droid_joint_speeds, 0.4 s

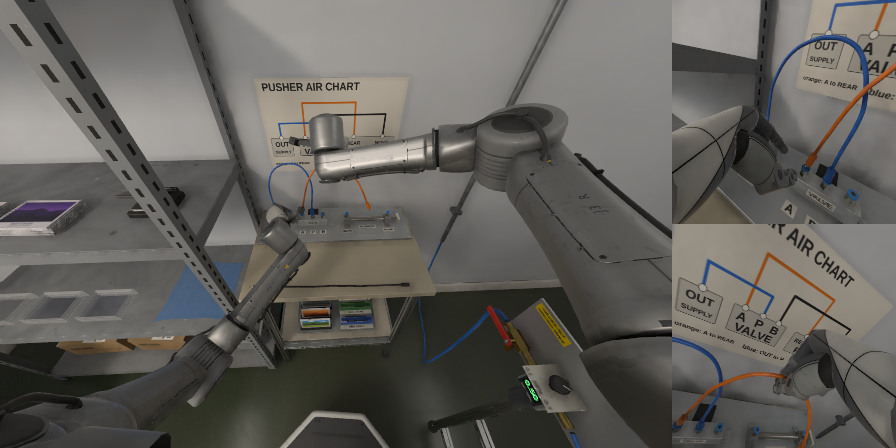R joints 95 26 -93 85 44 -73 108, 794 52 296, 27 4 -96, 94 -23 26, 0, tips 18 45 135, 19 56 136, 7 48 68, -11 47 60. L joints 22 13 -24 92 -27 -60 106, 753 200 110, 67 -31 -68, -56 -80 -18, 15, tips 15 -29 134, 17 -72 136, 7 -47 80, -11 -43 71. Torso joints 817. Base. Head 3 44. Camera 139 5 669, 71 4 -70, 5 -100 0

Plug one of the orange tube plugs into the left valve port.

[-0.01, 0.00, 0.00, -0.01, -0.01, 0.00, 0.00, 1.00, 0.000, 0.000, 0.000, 0.000, 0.000, 0.000, 0.000, 0.000, 0.000, 0.000, 0.000, 0.000, 0.00, 0.00, 0.00, 0.00, 0.00, 0.00, 0.00, 0.86, 0.000, 0.000, 0.000, 0.000, 0.000, 0.000, 0.000, 0.000, 0.000, 0.000, 0.000, 0.000, 0.000, 0.000, 0.000, 0.000, 0.00, 0.00]
